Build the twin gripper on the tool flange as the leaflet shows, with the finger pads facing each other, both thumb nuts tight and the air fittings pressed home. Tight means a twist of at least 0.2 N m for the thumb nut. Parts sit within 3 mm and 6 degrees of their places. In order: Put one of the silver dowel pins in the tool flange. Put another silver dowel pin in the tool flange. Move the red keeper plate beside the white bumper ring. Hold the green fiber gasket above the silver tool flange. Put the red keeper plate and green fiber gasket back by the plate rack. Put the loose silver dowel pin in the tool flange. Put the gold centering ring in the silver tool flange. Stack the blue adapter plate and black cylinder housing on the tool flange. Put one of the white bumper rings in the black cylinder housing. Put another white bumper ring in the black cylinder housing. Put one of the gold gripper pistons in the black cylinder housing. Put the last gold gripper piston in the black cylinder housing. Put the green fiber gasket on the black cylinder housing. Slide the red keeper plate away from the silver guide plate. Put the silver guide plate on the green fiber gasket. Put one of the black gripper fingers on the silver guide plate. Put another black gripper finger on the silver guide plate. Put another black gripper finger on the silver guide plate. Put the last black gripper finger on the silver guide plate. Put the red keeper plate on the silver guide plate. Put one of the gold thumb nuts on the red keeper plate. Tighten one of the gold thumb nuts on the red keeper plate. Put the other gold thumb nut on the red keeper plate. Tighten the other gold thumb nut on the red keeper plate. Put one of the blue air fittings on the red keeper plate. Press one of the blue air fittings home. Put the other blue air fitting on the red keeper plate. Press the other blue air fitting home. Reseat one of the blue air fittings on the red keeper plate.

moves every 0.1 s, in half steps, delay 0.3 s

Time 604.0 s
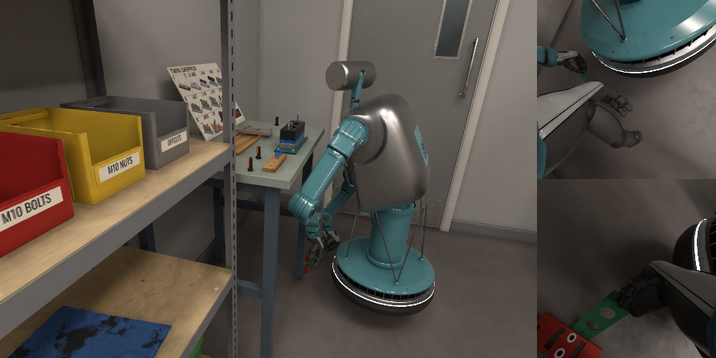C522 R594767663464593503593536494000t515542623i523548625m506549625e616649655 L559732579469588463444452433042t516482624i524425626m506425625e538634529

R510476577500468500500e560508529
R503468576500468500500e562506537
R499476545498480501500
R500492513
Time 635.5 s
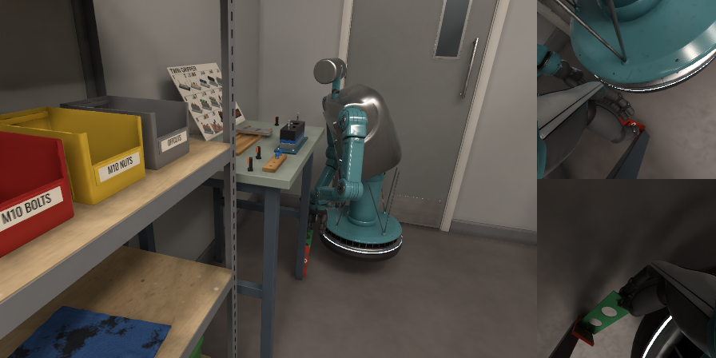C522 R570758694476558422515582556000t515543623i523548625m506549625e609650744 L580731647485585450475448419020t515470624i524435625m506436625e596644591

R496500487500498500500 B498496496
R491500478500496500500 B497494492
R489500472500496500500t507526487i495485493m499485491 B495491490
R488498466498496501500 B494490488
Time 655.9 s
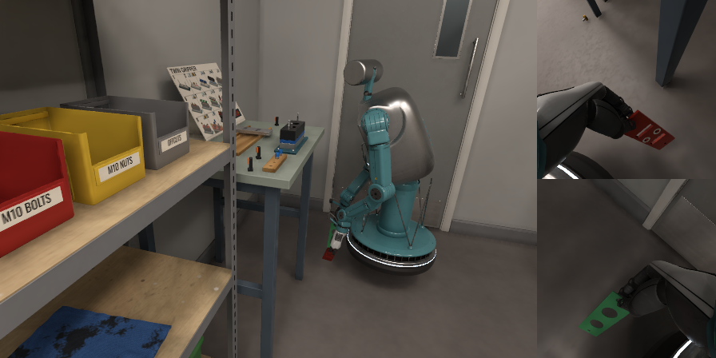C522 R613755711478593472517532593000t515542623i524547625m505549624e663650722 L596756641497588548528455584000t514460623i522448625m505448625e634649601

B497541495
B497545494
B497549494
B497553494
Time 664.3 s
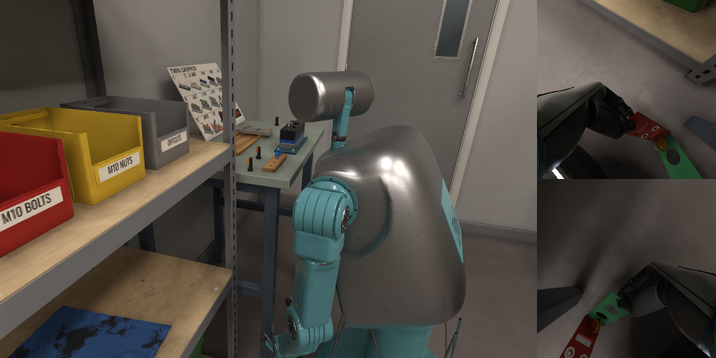C522 R539766495464580452533559574000t515542623i523547625m505548624e583651509 L519765451520581554536442573000t513461624i522449625m505448625e532651406

R504494498 L496492502
R502494499 L496494502500500496500t504468483i498517490m499513493
R502496499 L498496501500500496500e489500496
R502496499 L498496501
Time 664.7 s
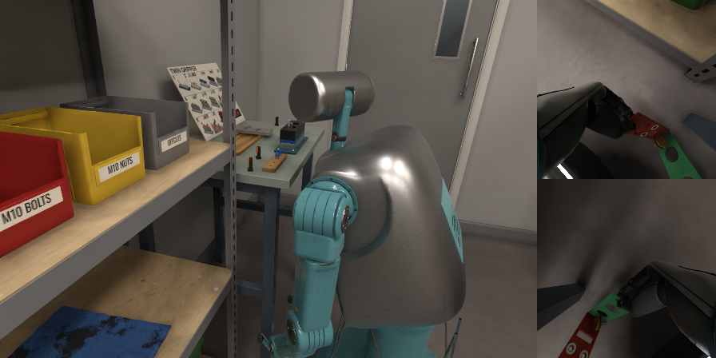C522 R540764495462577448532563570000t515542623i523547625m506548624e587651511 L518763451524580555533440573000t513461624i521450624m506448625e531651403

L500496500501500497500t505468483i498516491m499514492
hold
R499498498 L498498501499500498500
Lt506468483i497517491m497513493
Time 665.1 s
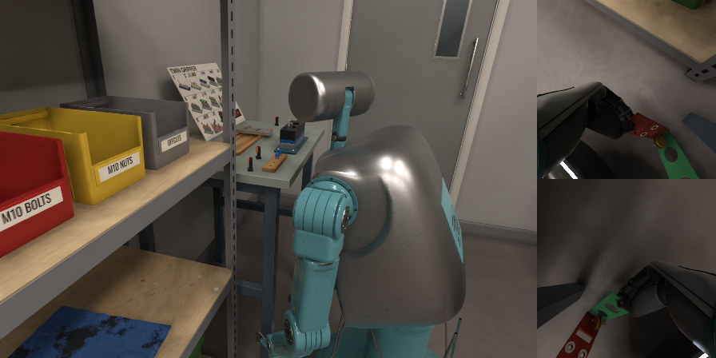C522 R540763494462577448532563570000t515541623i523547625m506548624e589651512 L518762451526580555532440573000t512461623i521449624m506447625e529651402

L500500500
hold
Lt508469484i497516492m499517490
Lm500518489
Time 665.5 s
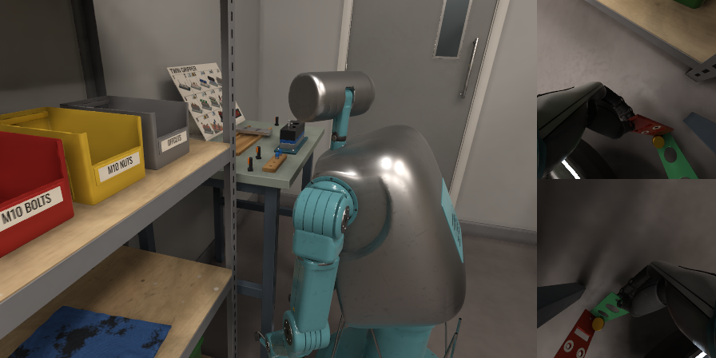C522 R540763494462577448532563570000t515541623i523547625m506548624e589651512 L518761451527580554531440574000t511460623i522451623m508446626e529651402

hold
Li495519490m498516492
hold
hold
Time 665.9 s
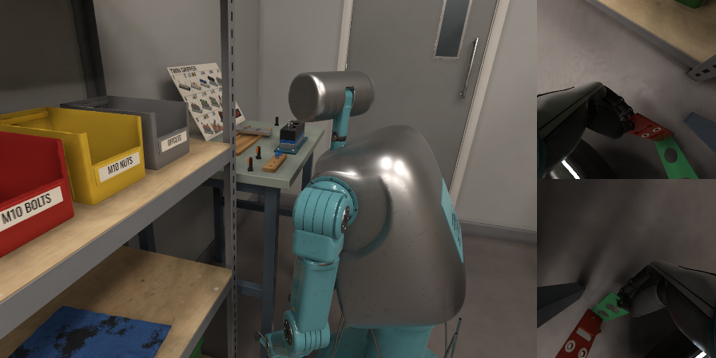C522 R540763494462577448532563570000t515541623i523547625m506548624e589651512 L518762451527580554531440574000t512460623i524450624m507447625e529651402

Lt508468483i496517490
Li497517491
hold
hold
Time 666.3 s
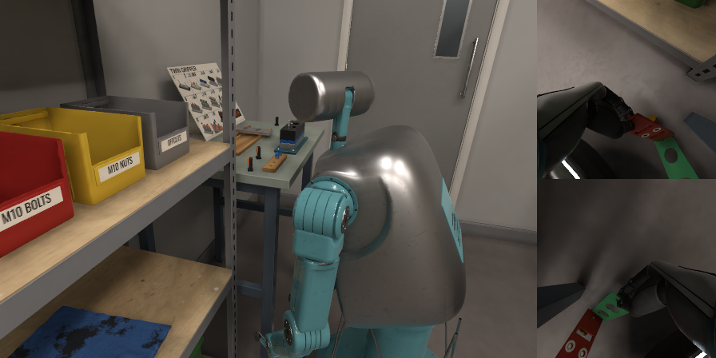C522 R540763494462577448532563570000t515541623i523547625m506548624e589651512 L518762451527580554531440574000t512460623i522450624m507447626e529651402

hold
Rt505528485m498487492 Lt509468483m498516491
R500500500
hold
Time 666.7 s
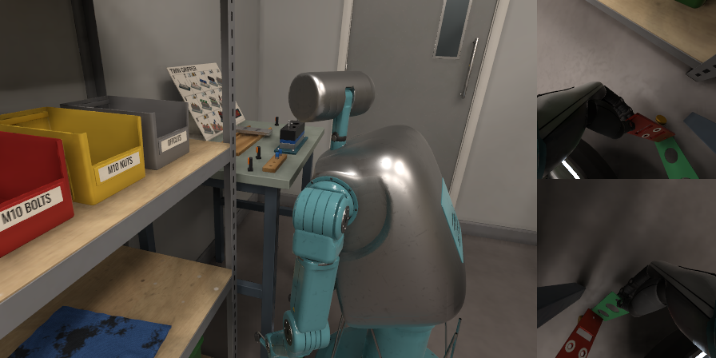C522 R540763494462577448532563570000t515541623i523547625m506548624e589651512 L518762451527580554531440574000t512460623i522450624m507447626e529651402

Lt509468483m499517489
hold
hold
Lt509468483m498514492
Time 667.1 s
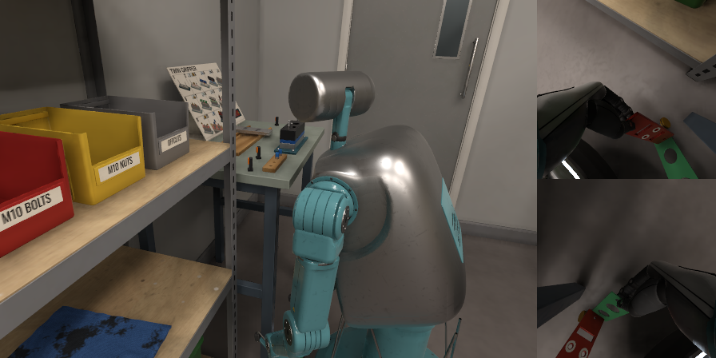C522 R540763494462577448532563570000t515541623i523547625m507548624e589651512 L518762451527580554531440574000t513460623i522449624m504447626e529651402

R500498500500500500500 L500496500
R500496500503500496500 L497488499496502502500
R502494499508500494500 L495480498493506503500m500517490
R499492498511500495500 L492476497490508503500
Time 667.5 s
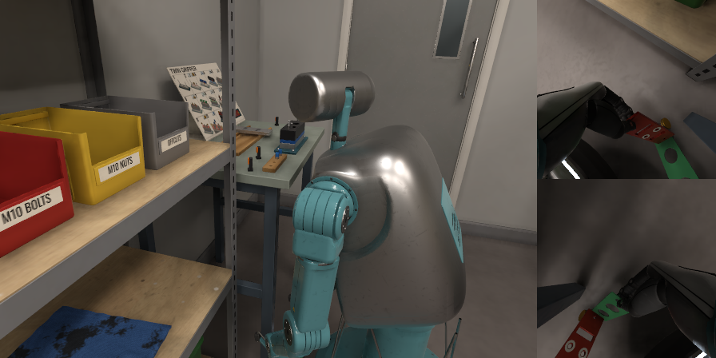C522 R540763494462577448532563570000t515541623i523547625m507548624e589651512 L518762451527580554531440574000t514460623i522449624m507448625e529651402

R500492500513500494500 L490474494488508503500
R501492502513502494500 L491476491489508505500m499515491
R501490502513502494500 L492482488489504505500
R503490501513502494500 L490486485489502505500
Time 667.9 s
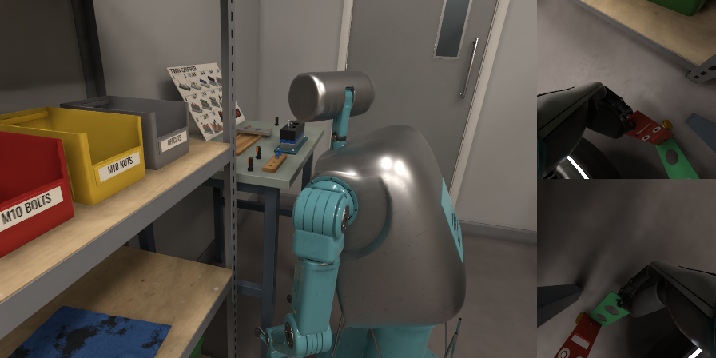C522 R540762494465581453534557574000t515542623i523547625m507548624e589651510 L516757450527583548535445576000t515460623i522449625m506448625e530651399

R502492504511502495500 L490488480489500505500
R503494505508500494500 L490492474489500505500
R503494507506500495500 L491492471489500505500
R503494505507500497500 L490492469489500505500e493500486
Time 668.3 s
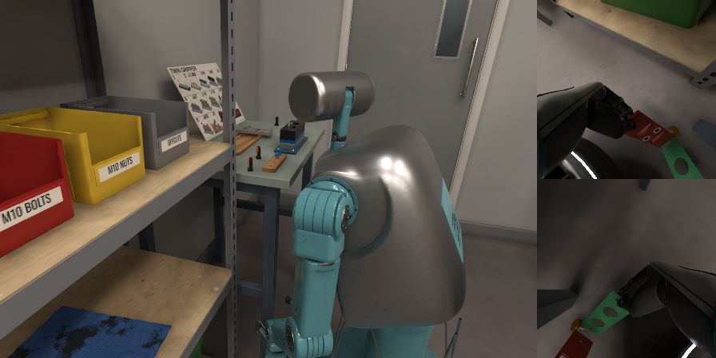C522 R541760495469587462538548579000t515542623i523547625m507548624e590651508 L514753447525588540540453579000t515460623i522449625m506448625e530651396

R503494505505500497500 L492494470489500505500
R503494505504500498500 L492496470489500505500
R504494509504500498500 L494498474487500506500
R504496509 L497502479486500507500
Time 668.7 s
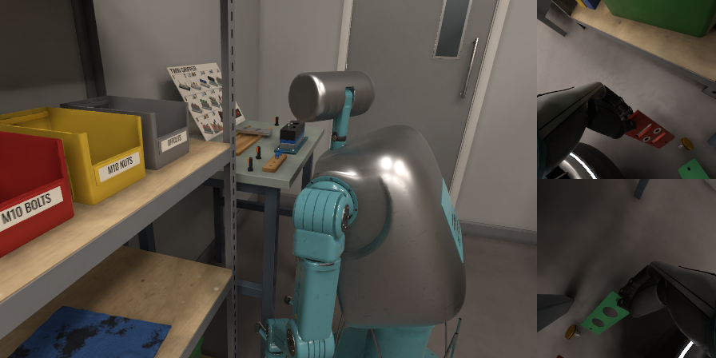C522 R541759497471590466539543581000t515542623i523547625m507548624e590651507 L512752441521592533541461582000t515460623i522449625m506448625e530651394

R503496510 L499506485484500508500
R504496513 L500512487482500509500
R508496516498500501500 L501520488480500510500
R506496517 L503524492483500510500
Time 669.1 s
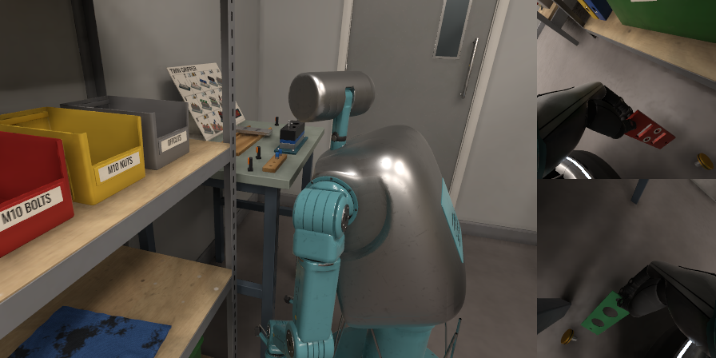C522 R542758498472591468540541582000t515542623i523547625m507548624e591651508 L511752435517596524543471586000t515460623i522449625m506448625e530651394

R506498517498500501500 L503522496488502508500
R504498513 L503518501493502503500
R504498509498500501500 L501512502495500503500
R502500504
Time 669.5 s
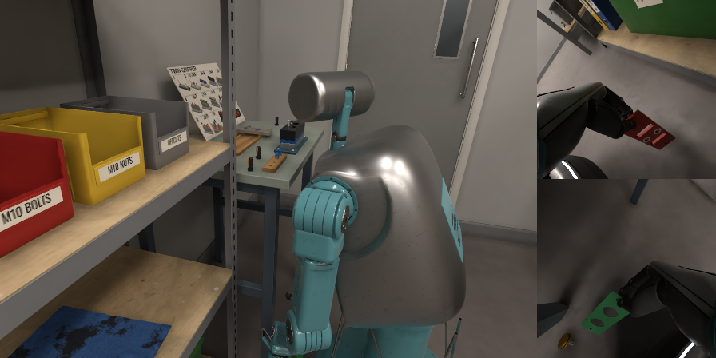C522 R543757502472590467540542582000t515542623i523547625m507548624e594651511 L511757432509599510545487589000t515460623i522449625m506448625e530651406

hold
hold
hold
hold
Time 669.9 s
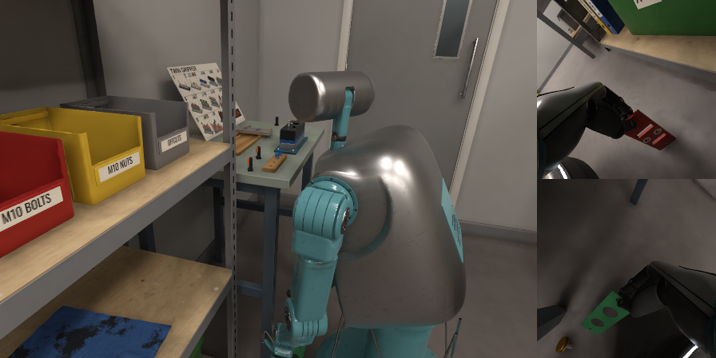C522 R544757504472590467540543581000t515542623i523547625m507548624e595650512 L511759432508599506545491589000t515460623i522449625m506448625e530650411

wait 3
Rt504526487i495484492 L500496500504500498500
L500492500507500497500
R501498497500502500500 L500490500512500497500
R503498496 L500488500515500495500
R503500496503500501500 L500488500515500495500
